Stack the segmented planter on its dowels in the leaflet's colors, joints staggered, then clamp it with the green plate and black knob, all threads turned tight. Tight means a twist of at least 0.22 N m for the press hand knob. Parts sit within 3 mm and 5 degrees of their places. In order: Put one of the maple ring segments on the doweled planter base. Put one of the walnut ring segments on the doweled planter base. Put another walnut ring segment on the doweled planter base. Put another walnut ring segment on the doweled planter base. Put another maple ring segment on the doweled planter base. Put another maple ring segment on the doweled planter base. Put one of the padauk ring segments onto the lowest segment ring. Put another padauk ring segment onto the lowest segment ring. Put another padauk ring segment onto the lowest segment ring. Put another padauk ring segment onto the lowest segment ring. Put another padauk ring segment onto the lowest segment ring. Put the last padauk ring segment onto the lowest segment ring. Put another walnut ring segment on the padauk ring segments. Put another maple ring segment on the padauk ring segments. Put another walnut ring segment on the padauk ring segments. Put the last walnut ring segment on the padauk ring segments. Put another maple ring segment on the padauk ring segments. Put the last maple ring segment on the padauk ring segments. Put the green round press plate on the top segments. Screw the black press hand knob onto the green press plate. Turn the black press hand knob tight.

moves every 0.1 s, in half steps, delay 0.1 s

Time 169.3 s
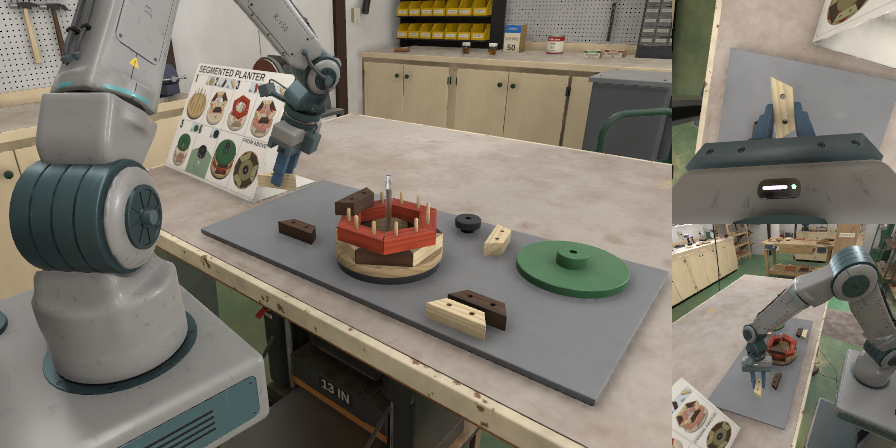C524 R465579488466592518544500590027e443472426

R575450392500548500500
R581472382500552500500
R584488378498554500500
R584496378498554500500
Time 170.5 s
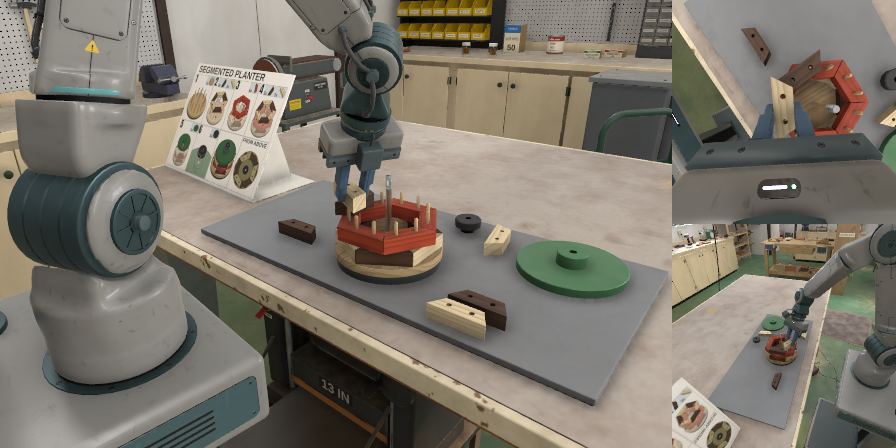C524 R499571438487592537594500534027e447456393

R500504500
R500504500
hold
hold
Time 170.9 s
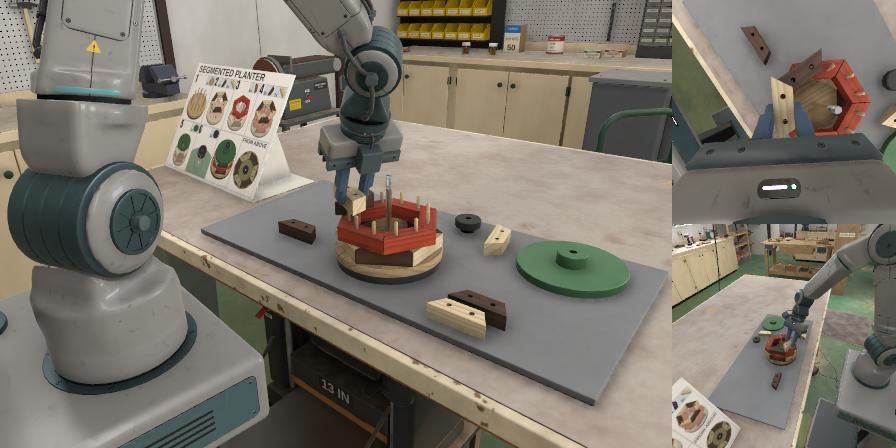C524 R498572438487592537594500534027e447456394

hold
R502500498
hold
R501502496
R501506496
R502510498
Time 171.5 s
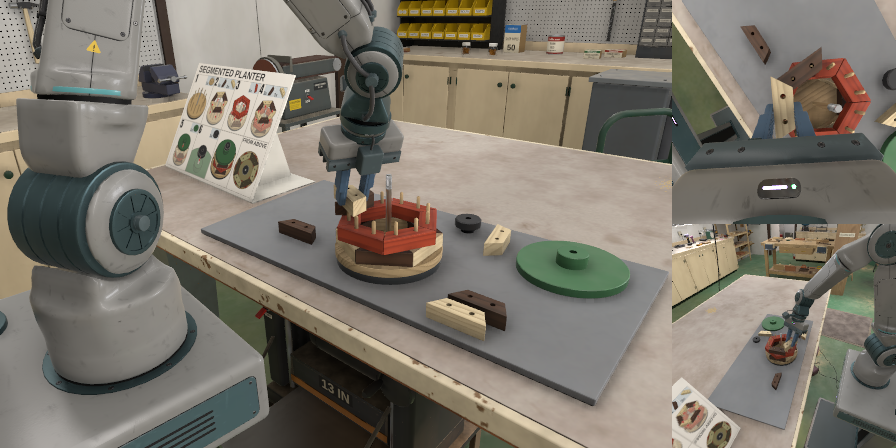C524 R499572438487592537594500534027e447456394

R502512500
R500516500
R498520500
R498524500
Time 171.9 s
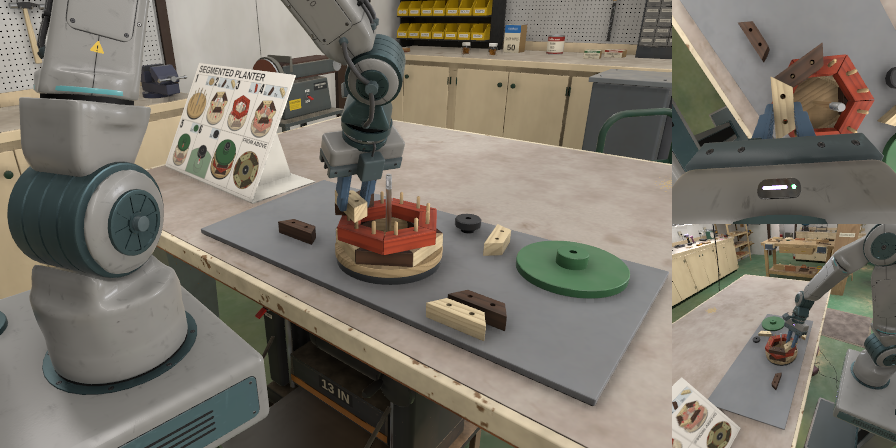C524 R499574437487592537594500534027e449457396

R500526500e510510527
R500520498
R500512500
hold
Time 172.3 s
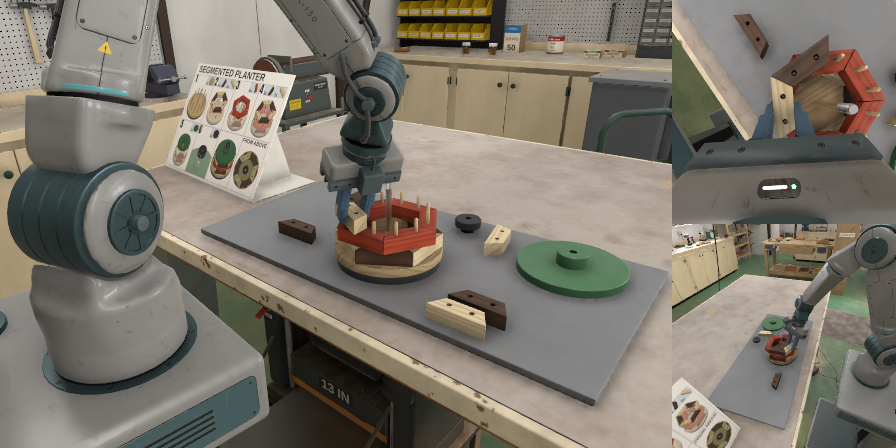C524 R499579437487592537594500534027e451459401

hold
R500500500500500500500
hold
hold
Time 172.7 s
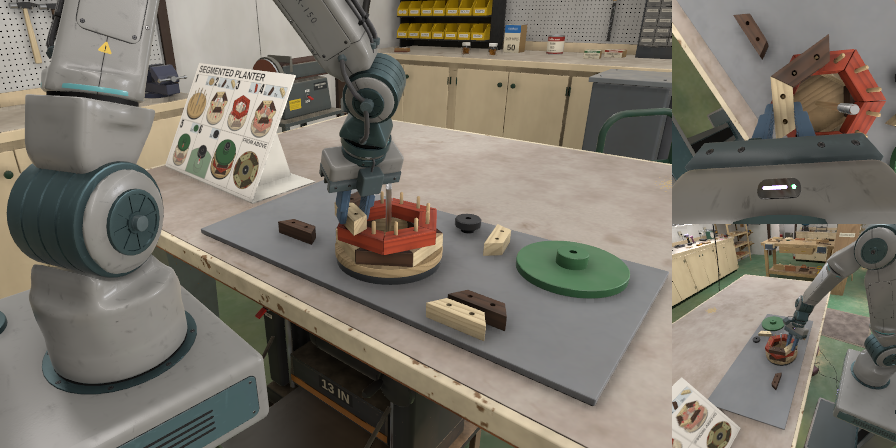C524 R499579437487592537594499534027e451459401

hold
R500500500500500500511
hold
hold
hold
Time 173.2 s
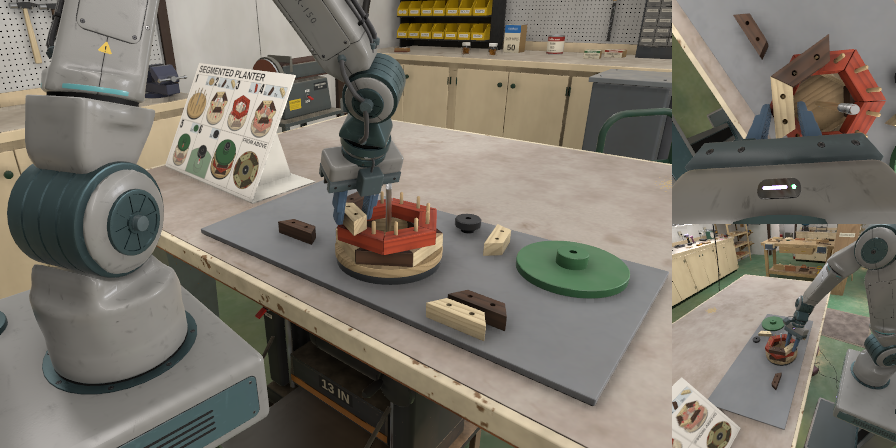C524 R499579437487592537594499534038e451459401

hold
R500484500
R500466500
R493452508500496500500
R483450518498492502500
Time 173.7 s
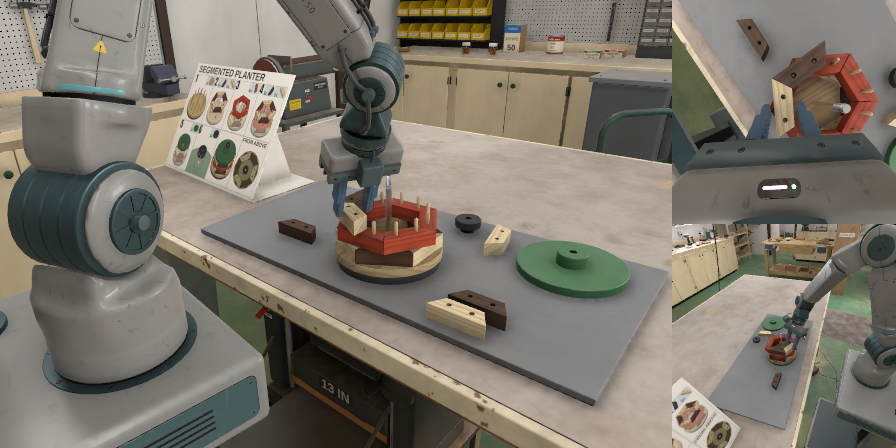C524 R499575437487592537594499534038e449458398

R468468540498482502500
R449492560500472500504
R434520575500464500500
R428538583500460500504
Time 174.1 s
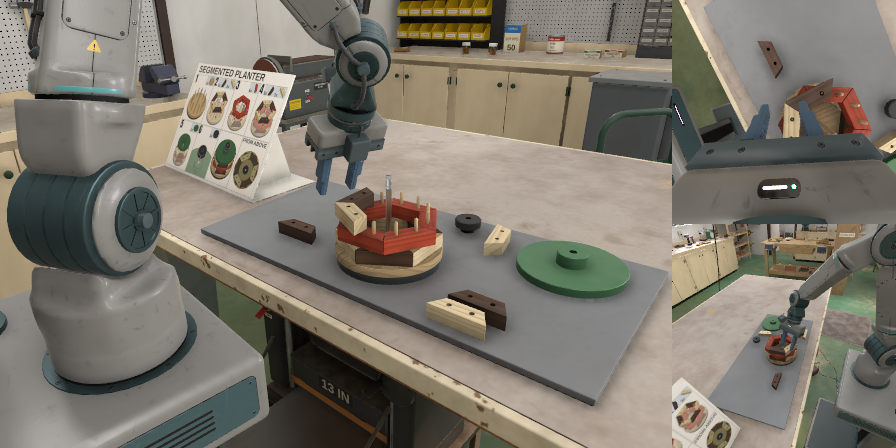C524 R491570447481592534587500548042e445456395

R430552583500460502500
R436558575500464502500
R452550555500474502500
R469534535500482500500
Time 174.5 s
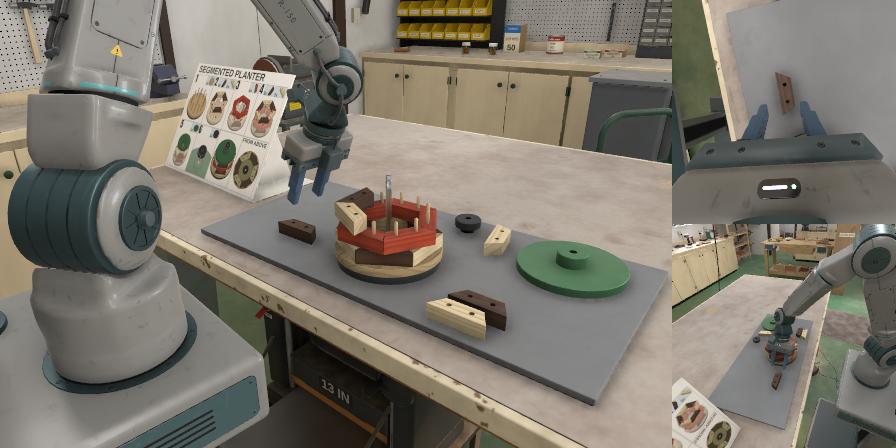C524 R477581464472592527571501570046e445462410

R483518518
R495510505
R500504500e497502507
Re497502505
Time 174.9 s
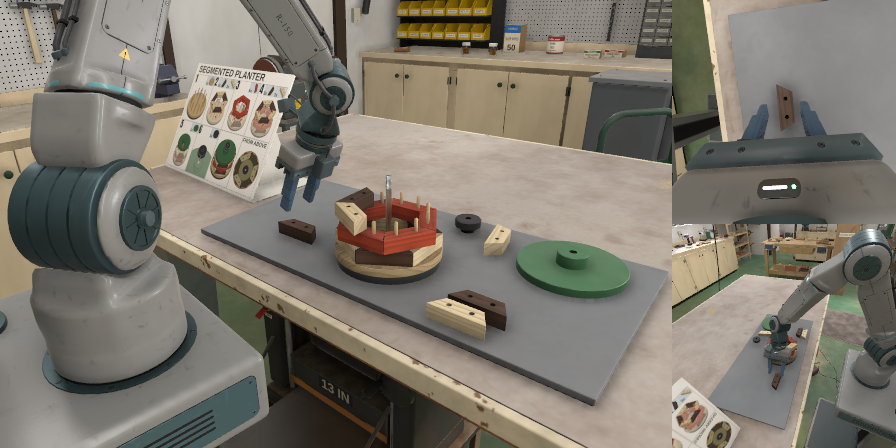C524 R474585467471592525567501574046e446465415

hold
hold
hold
hold
R502514500502498500500
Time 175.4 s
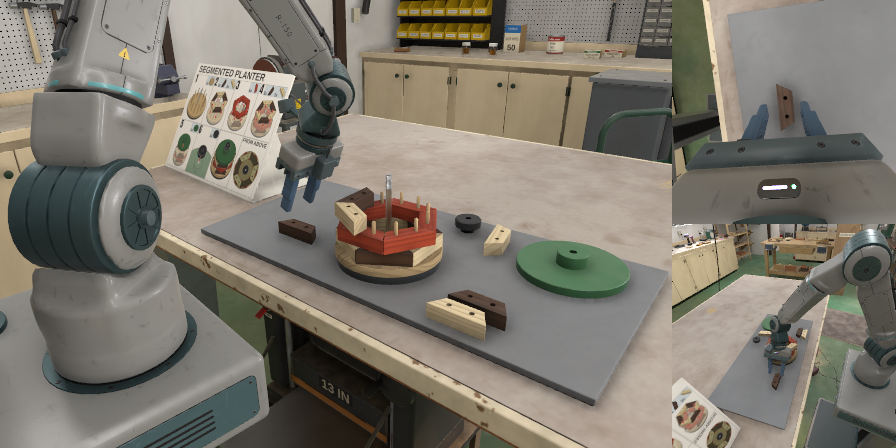C524 R474585467471592525567501574046e445465416

R502528500
R504542499
R502546500
R500544498
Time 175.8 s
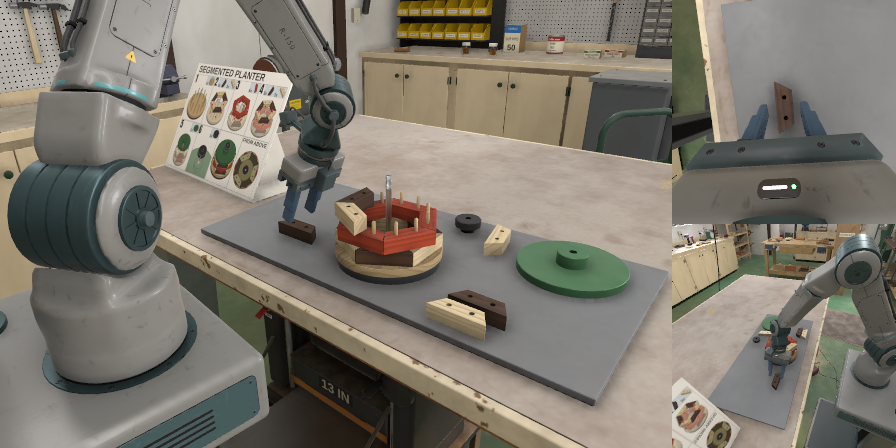C524 R474591467471592526566500575046e448467419

R500536500502500500500
R500524500
R502514500500500500472
hold
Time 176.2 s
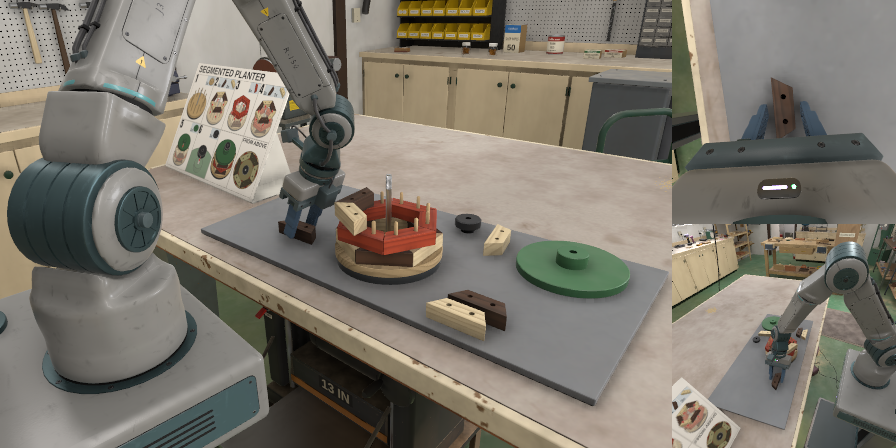C524 R475598467471592526566500575040e451471424

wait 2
R500498500
R500486500
R500468500
R501438496
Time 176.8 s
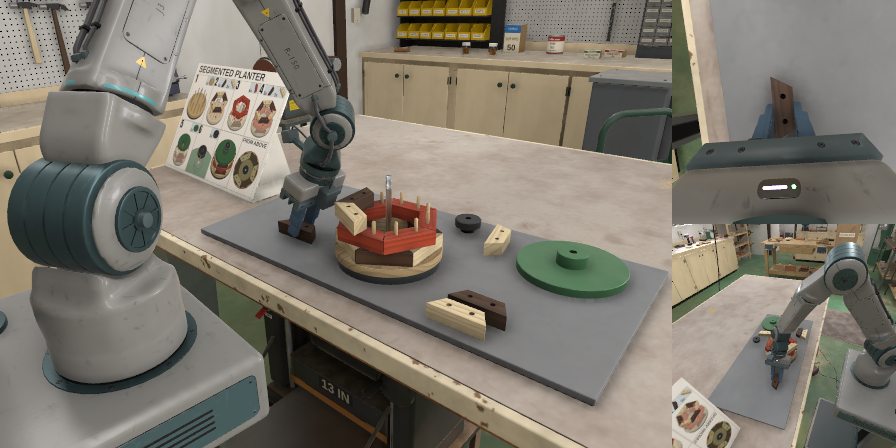C524 R475597467471592526566500575027e451471423

R508412490500496500500
R525394472500488500500
R547394451500480500500
R570414426500472502500e508478449
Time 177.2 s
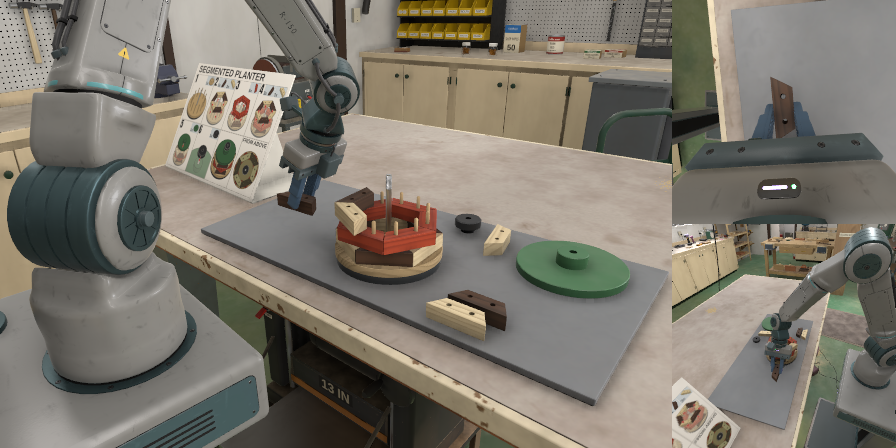C524 R476580465470592525563499577027e446463412

R587440408498464502500
R593472400498460500500
R595496398500460500500
R588510404500462500500
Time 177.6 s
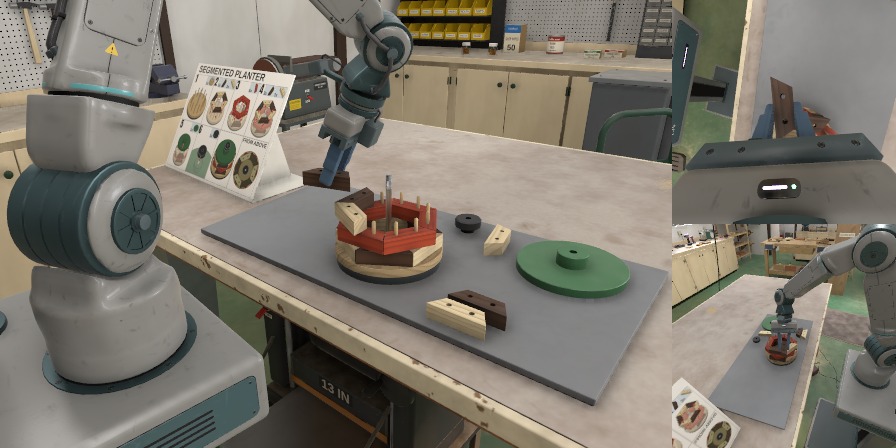C524 R493567447465592517543499590027e450460404

R578514416498466500500
R556512439498476500500
R537510461500486500500
R517510482500492500500
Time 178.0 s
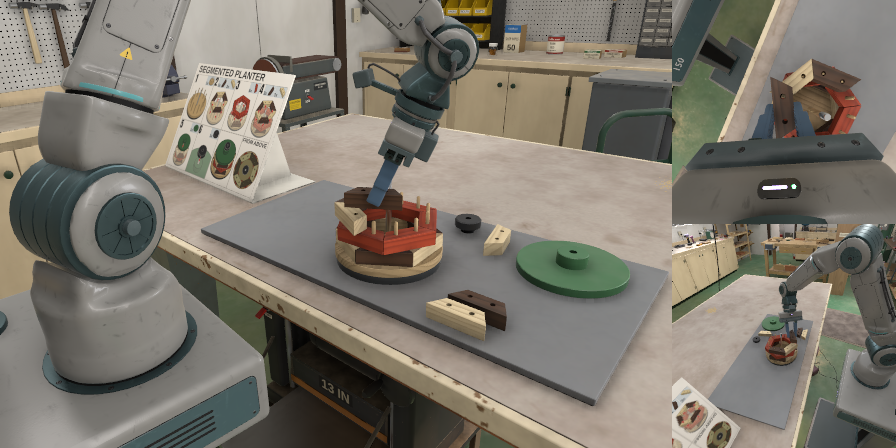C524 R508569429461592508521500598027e461464406

R505510493
R500510500
hold
R500504500
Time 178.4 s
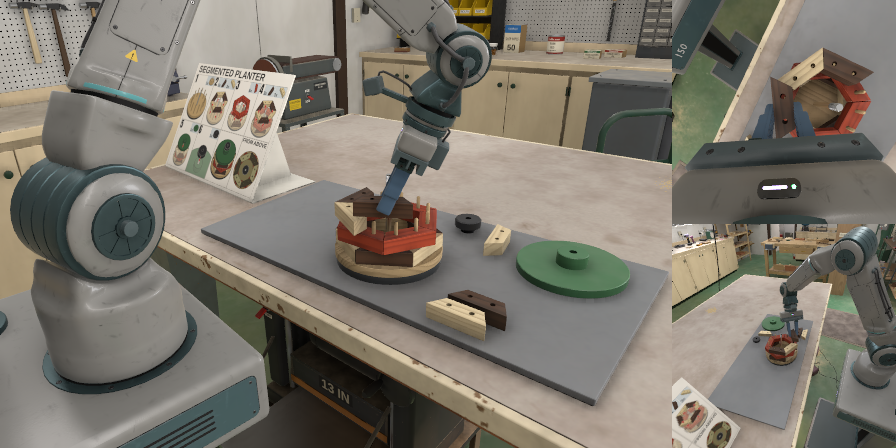C524 R510571426461592507518500598027e464466407

hold
hold
R500500500
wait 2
R500500502
R503502503
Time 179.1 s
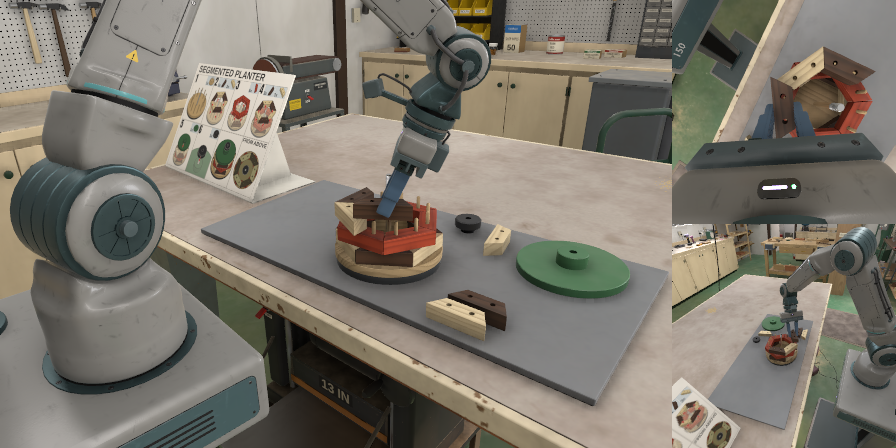C524 R511572426461592507518500598027e464466407

hold
R502504502
R500506500
R500510500
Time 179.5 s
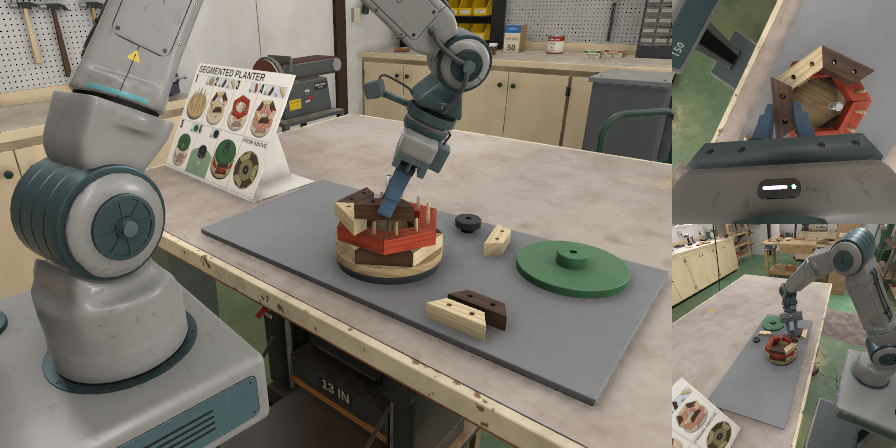C524 R511572427461592507518500598027e465466408

R500514500
R500520500
R500524500
R500526500
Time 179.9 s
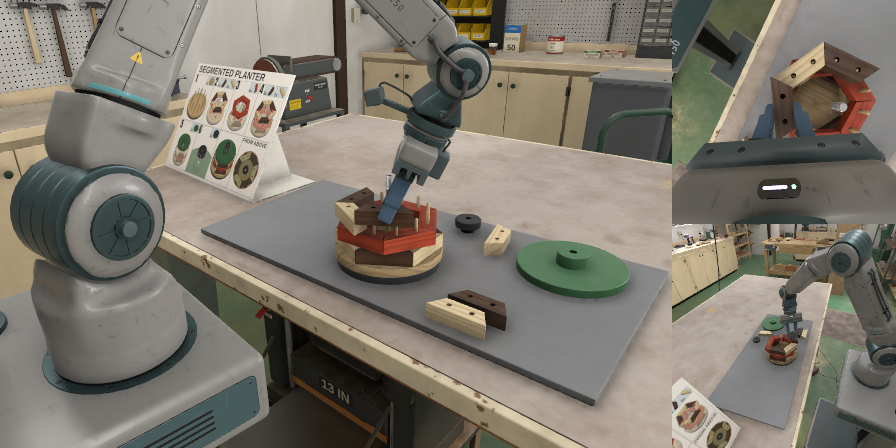C524 R511575427461592507518500598027e466467409

R500520500
R500512500
hold
R500502500
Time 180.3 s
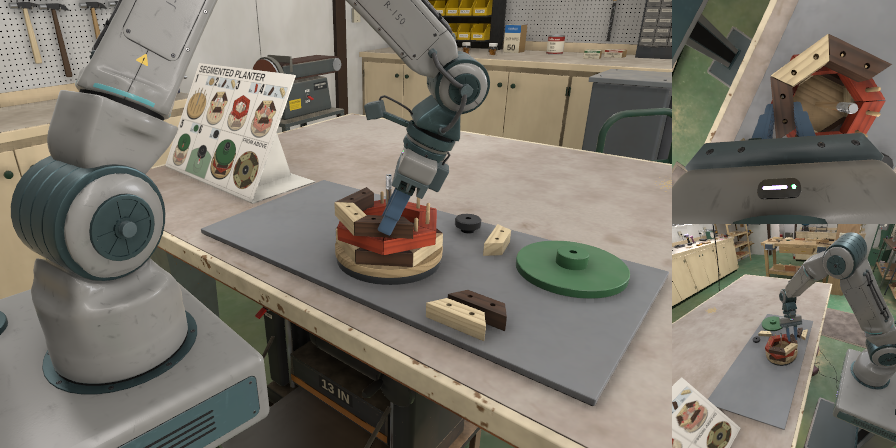C524 R511579427461592507518500598027e468469410

R500502500500502500500
hold
R500500500500500500500
hold
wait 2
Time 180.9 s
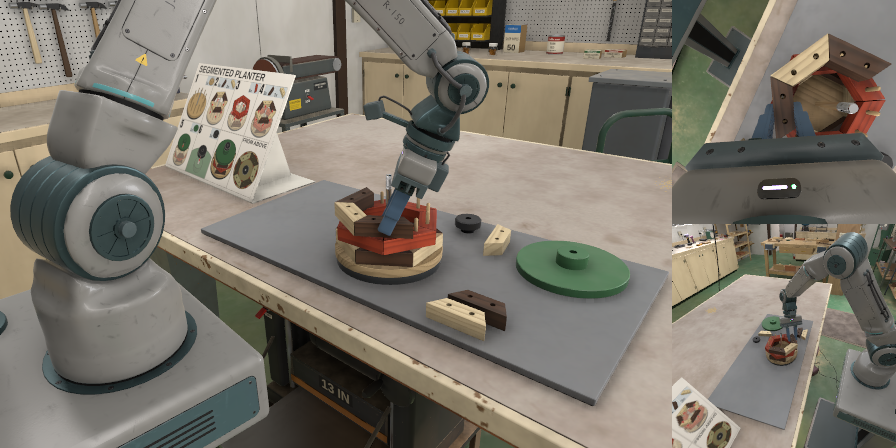C524 R511579427461592507518500598027e467469410

R500500500500500500511
hold
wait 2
R500498500
R500484500
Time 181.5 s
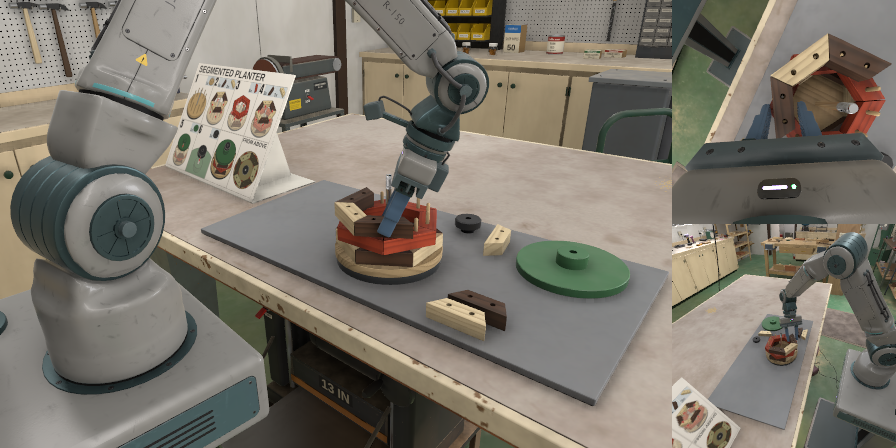C524 R511579427461592507518500598038e467469410

R500464500
R500432498
R500406498
R502412498500498500500
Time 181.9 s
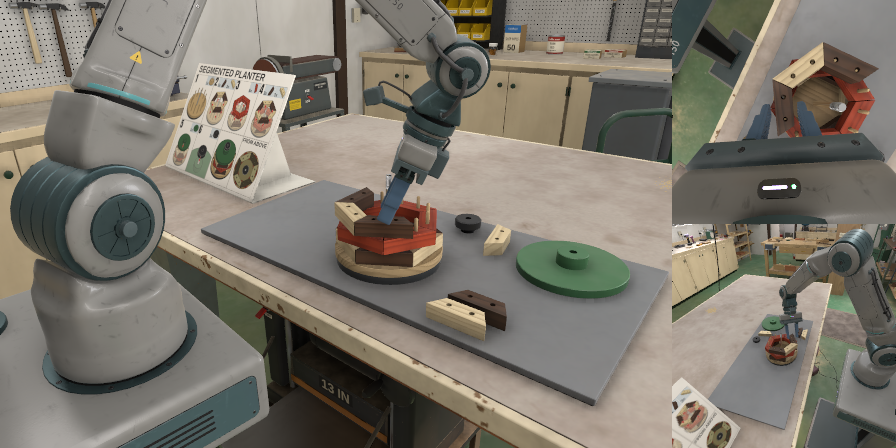C524 R511572427462592507518500598038e464466407

R505442495500494502500
R520484479500480502500
R537520461500464502500
R556548439500444502500
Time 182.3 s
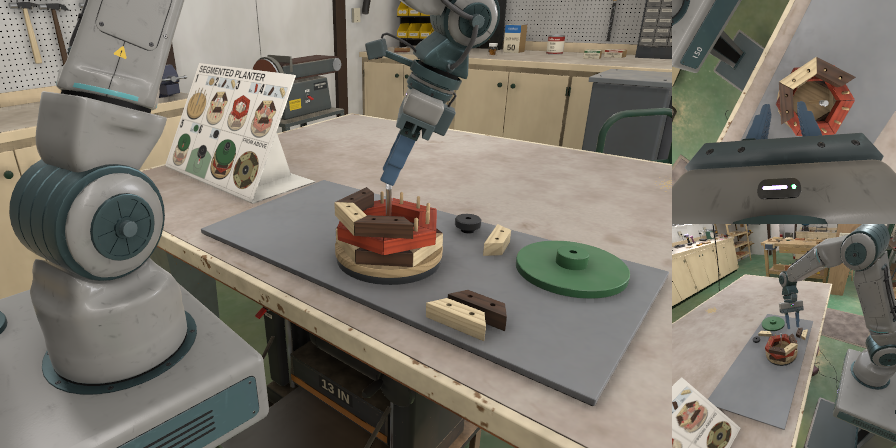C524 R513559425461592505512499599038e461463402

R573562421500426502531
R581568411498418502500
R579570410498418502540
R569566422498428502531e554542515
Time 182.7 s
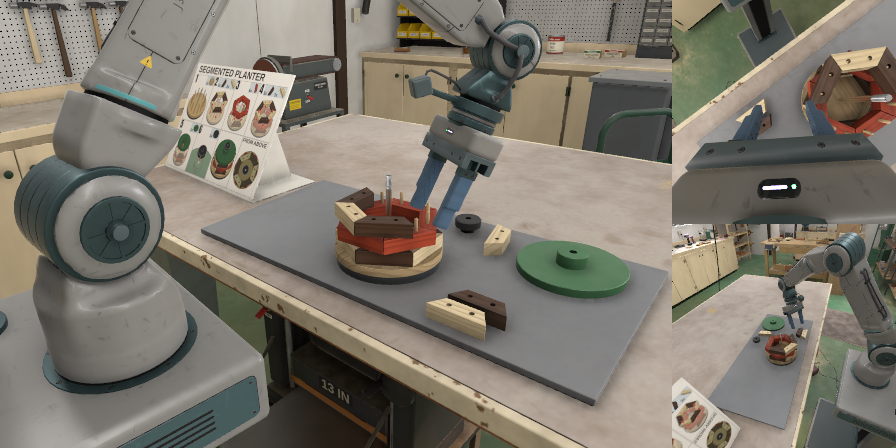C524 R526571410462591486464500593069e475471407

R556560439500442500500
R535546462500464498500
R517530482500482498500
R505516495
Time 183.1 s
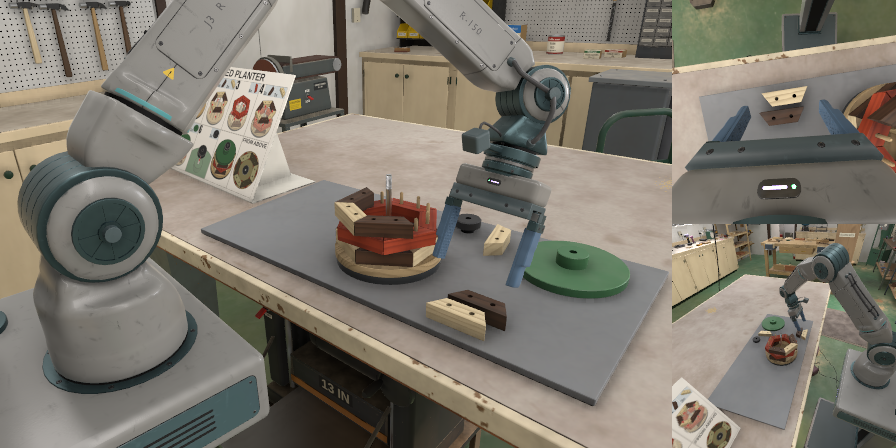C524 R538583396470591471429499570100e485478408

R502510500
hold
hold
hold
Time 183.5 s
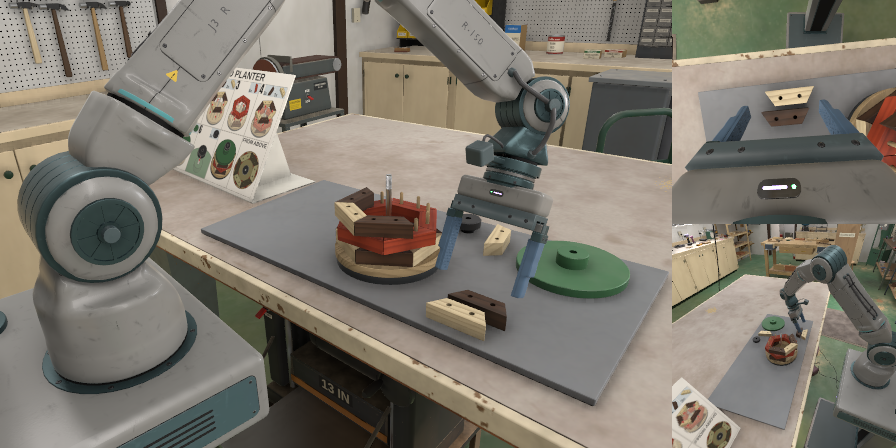C524 R539586395471591470427500568100e486479409

R498512500500498500500
R498526500
R498540500498498500500
R500546500
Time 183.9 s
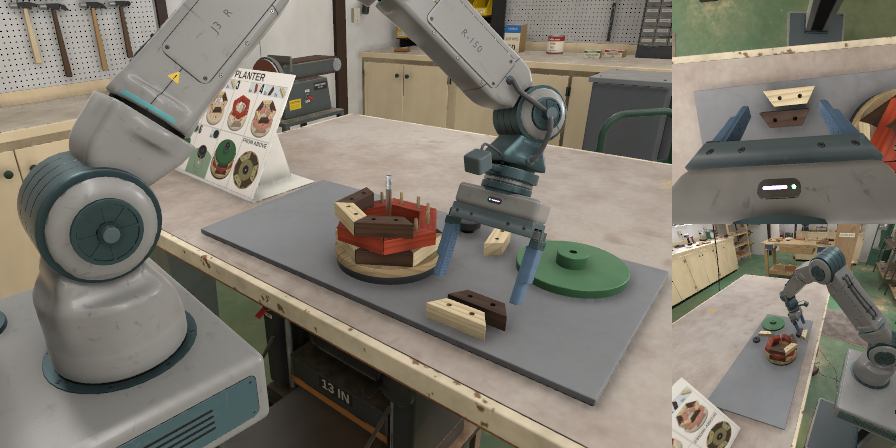C524 R538589396471591469426500568100e486481409

R498544500
R500536500
R500524500
R500512500500500498477
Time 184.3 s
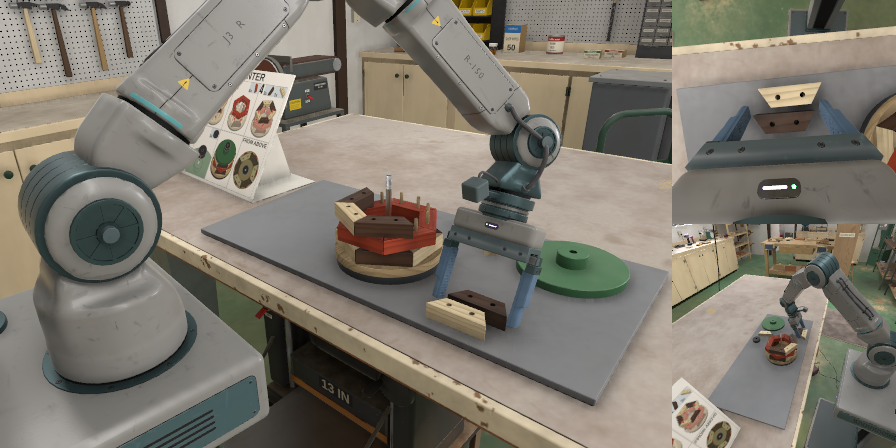C524 R538598396471590468426500567100e490485412

hold
R500500500
hold
R500496502
R500474500
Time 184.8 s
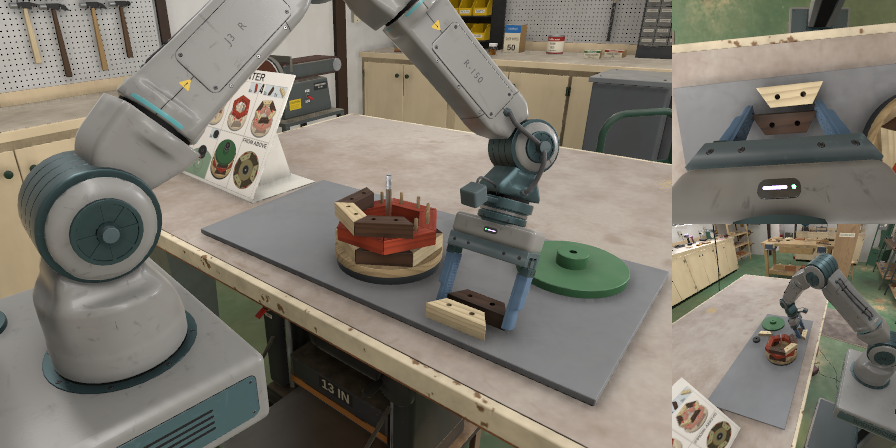C524 R538599396472590468426501567087e490486412

R500450500502498500500
R503438505502488500500
R509442512500472502500
R520464524498448502500
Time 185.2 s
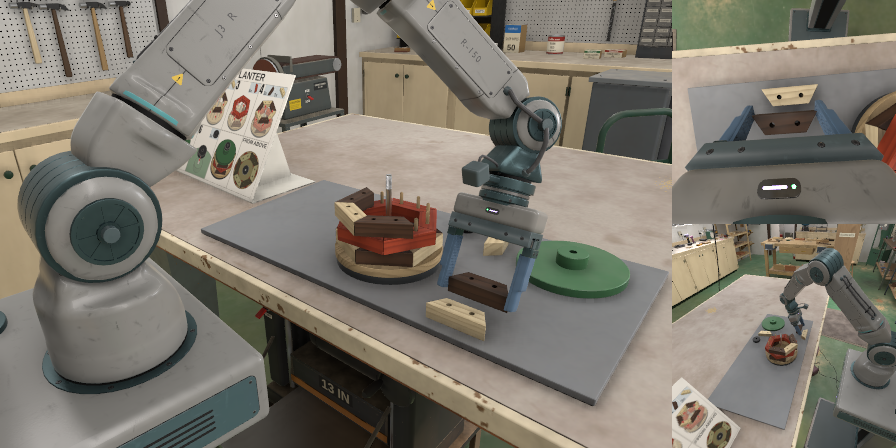C524 R539590396473591468424500565087e487481410

R528488535498426500500
R532500544500408500500
R532500546502402500500e470488513
R529506541502414500500
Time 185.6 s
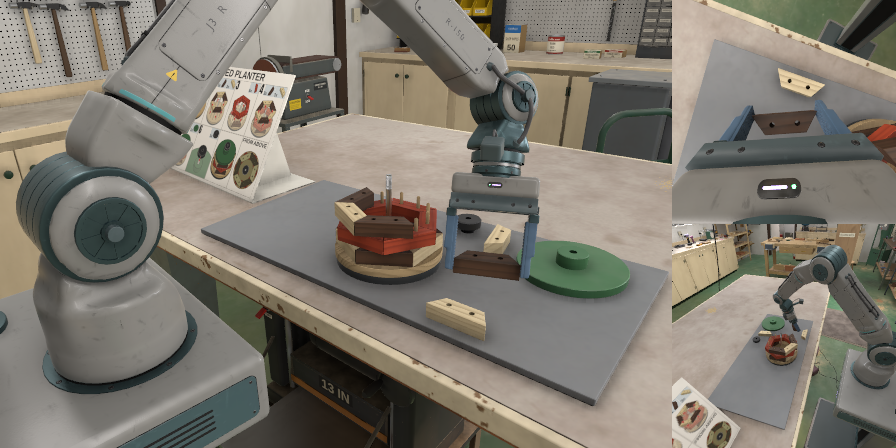C524 R544586403491590458402500520087e482478411

R525514529500436498500
R514524517500462498500
R506530509502482500500
R500528502
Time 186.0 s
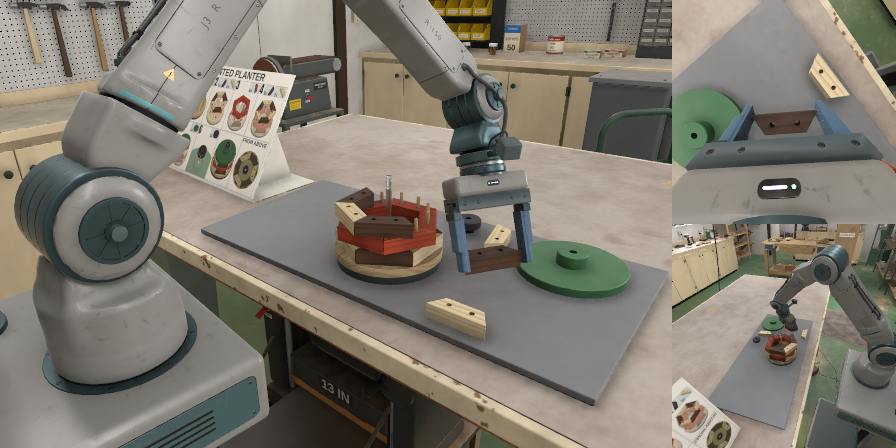C524 R549589409512590459404500472087e479477413

R502522500500498500500
R500524500
R500528500
R500528498
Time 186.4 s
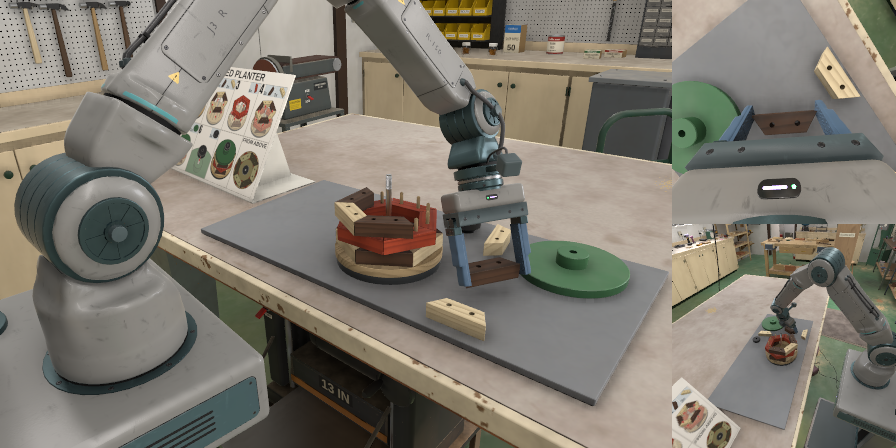C524 R549594410513591460405500469087e481480415

R500522498
R500516500
R500512500
hold
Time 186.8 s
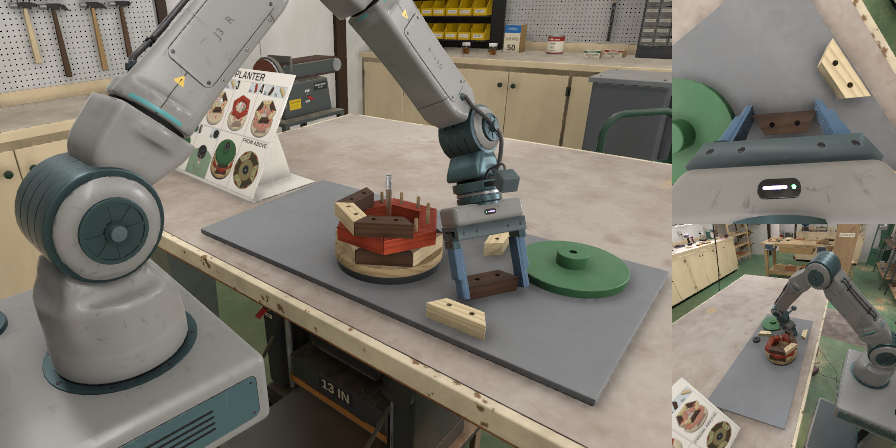C524 R549599410513591460405500469087e483482416

R500510500
hold
hold
R502500500500500500500
hold
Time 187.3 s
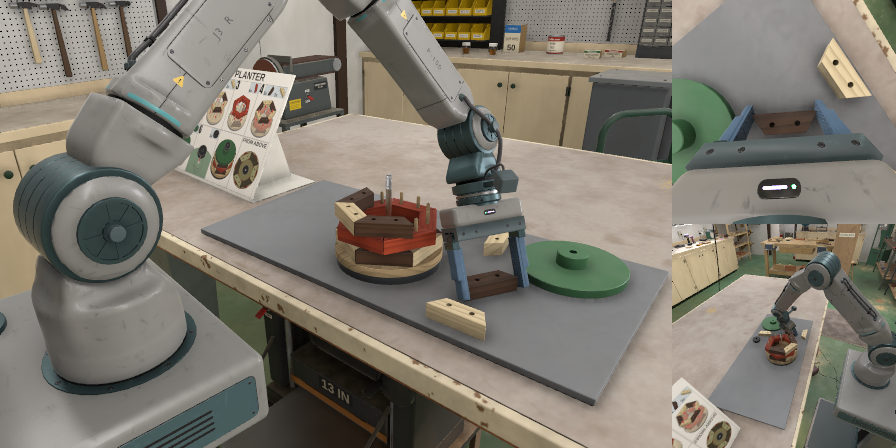C524 R549599410514590460405501469087e483483417

hold
hold
R500502500500500500513
hold
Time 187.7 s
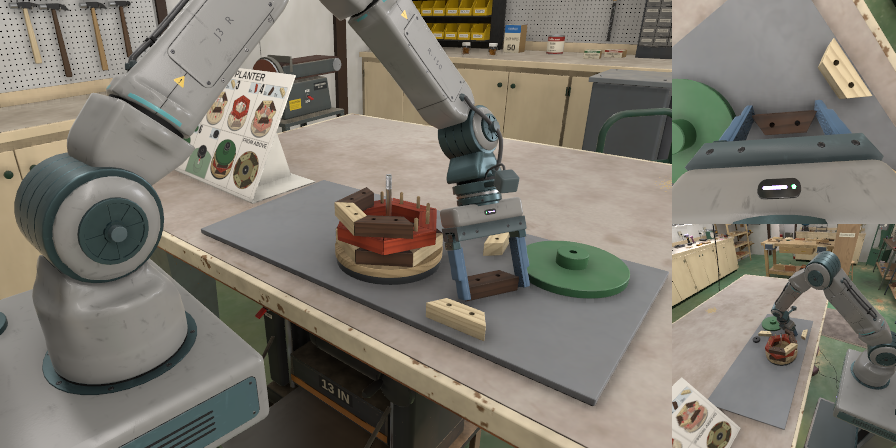C524 R550599410514590460405501469092e483482417

R500500500
R498484500500500502500
R498464500
R498436500500510500500
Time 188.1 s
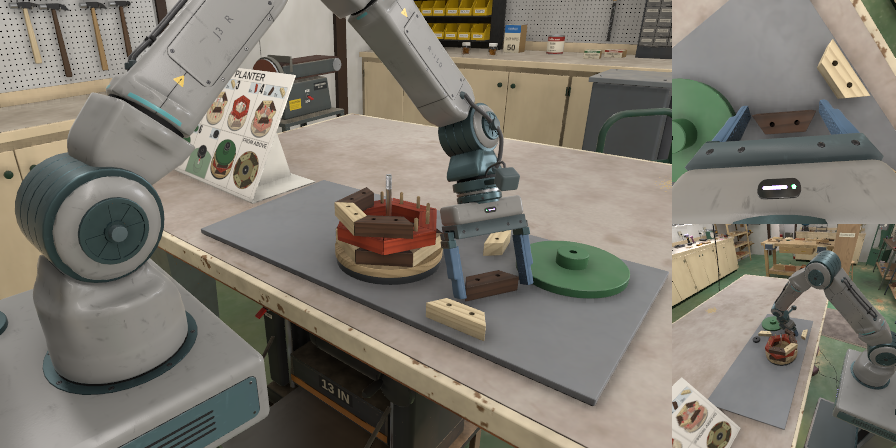C524 R549597410513591460405500469100e482482416

R498414502500522500500
R499426504500542500500
R499460504500566502500
R497488507502586502500
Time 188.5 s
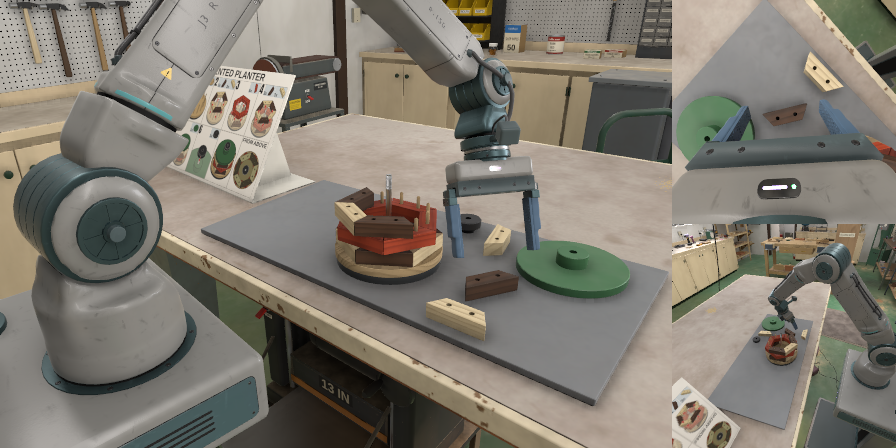C524 R549582410504591458400501491100e479477412

R498498511502598500473
R496502509502602500500
R496506509502602500460
R496510509502596500473
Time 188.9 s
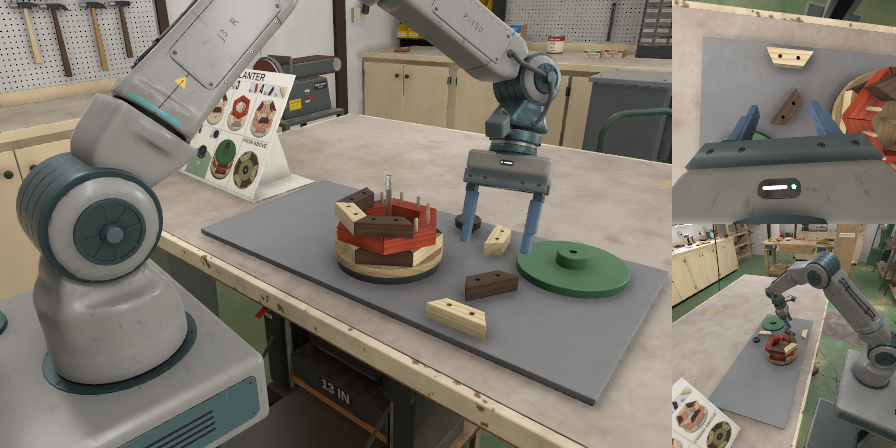C524 R548582412477592467419500558058e486484414

R495512507502590500500
R497512507502570500500e518514496
R499510504502546500500
R499508504500522500500
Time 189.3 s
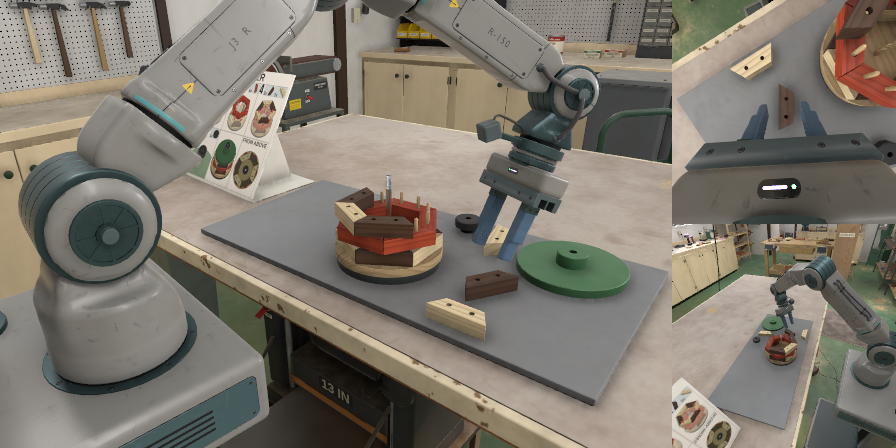C524 R548584414463592486464499593046e492488412

R498506500500508500500
hold
R500502500
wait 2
R500512500
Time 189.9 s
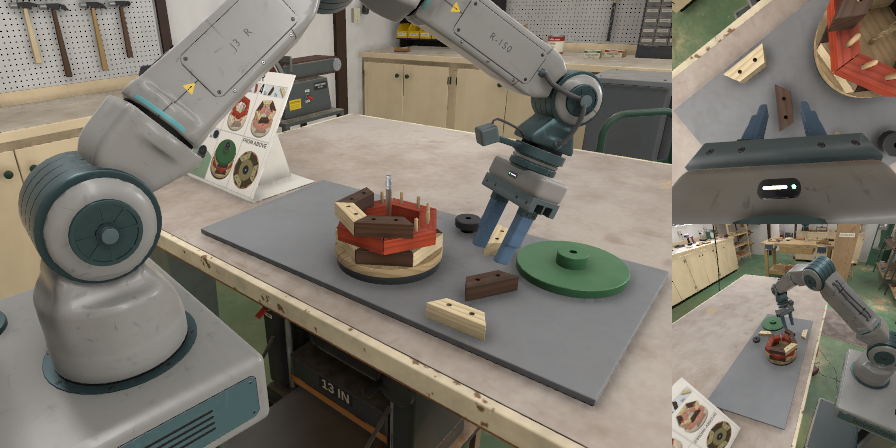C524 R547585414463592489470499595046e493489412

R500528500500498500500
R500542500
R500546500
R500544500
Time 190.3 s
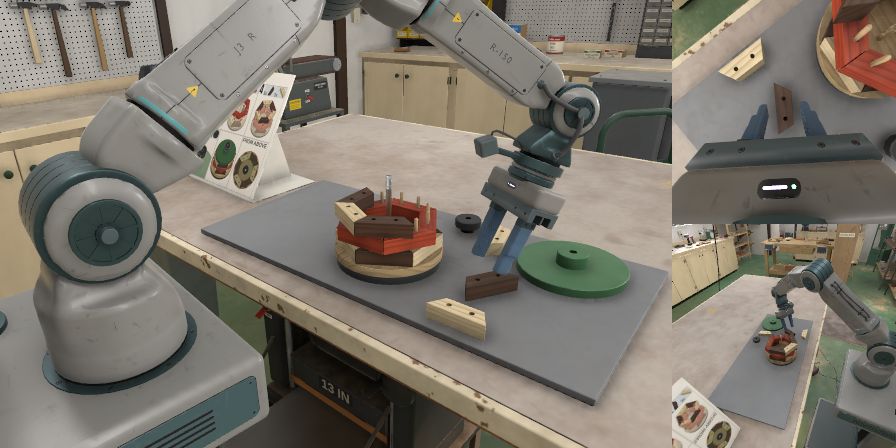C524 R548590414463592489469499595046e494491413

R500536498
R502524500
R500512500498500500472
R500504500
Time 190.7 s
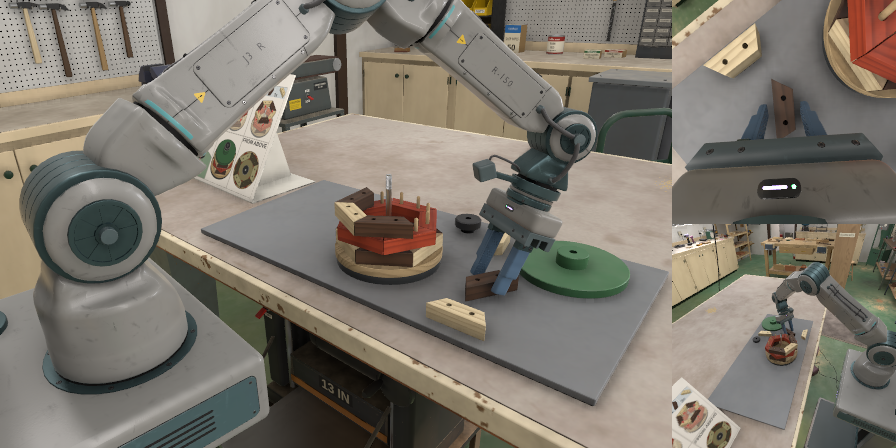C524 R548598414463592489469499595046e497495414

hold
R500500500
R500498500
R500490500
R500478500
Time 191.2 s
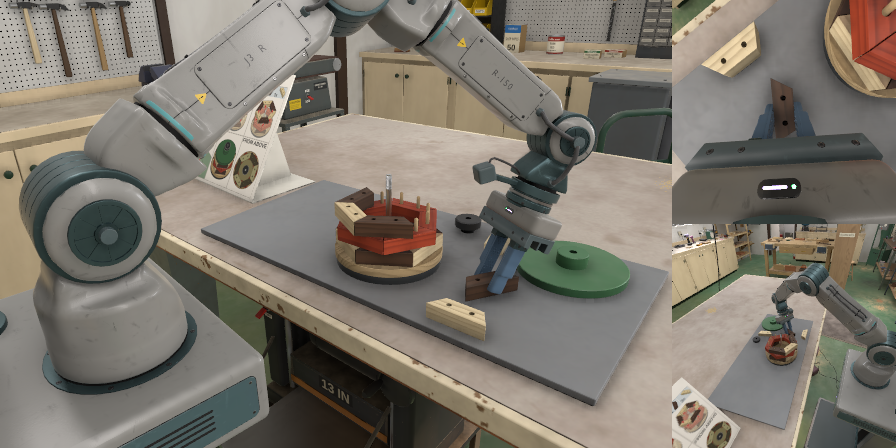C524 R548598414462592488469500595027e497495414

R498456502500496500500
R497436507500490500500
R490420519500476500500
R482416530500456500500
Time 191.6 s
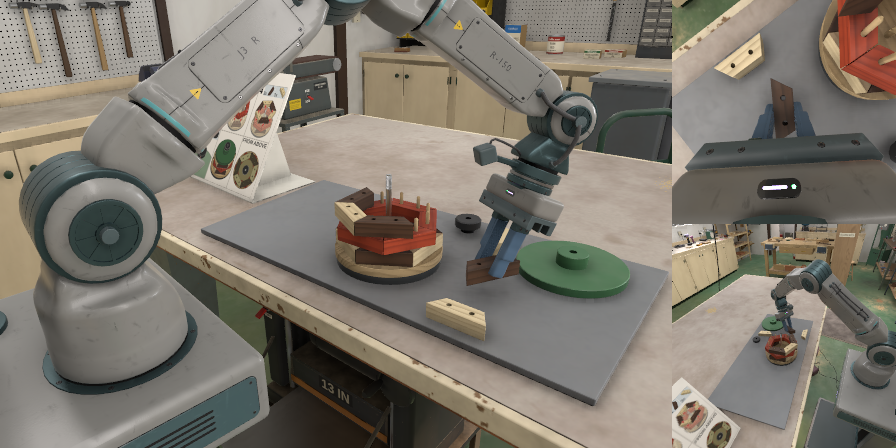C524 R547590415463592487466500594027e494491413

R471420547500434500500
R465430559500418500500
R463450565500410500500e436466524
R463470567500408500500
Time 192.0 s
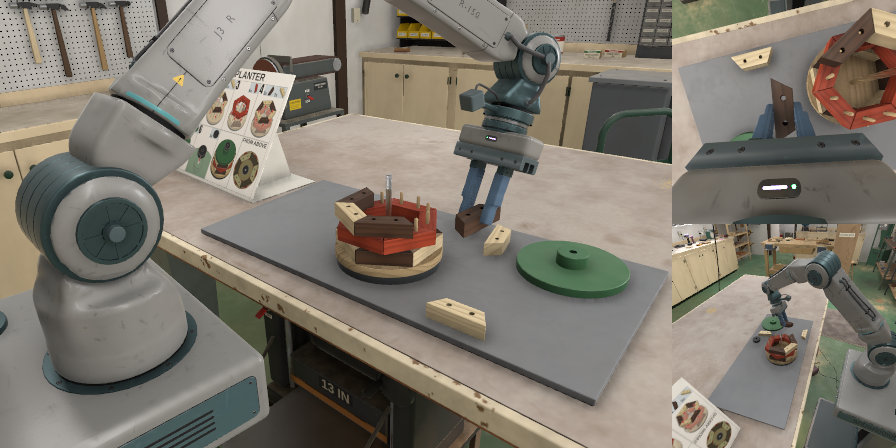C524 R542573424473592473429500571027e483481415

R463488567500408500500
R463496565500408500500
R464498561500414500500
R467500554500424500500
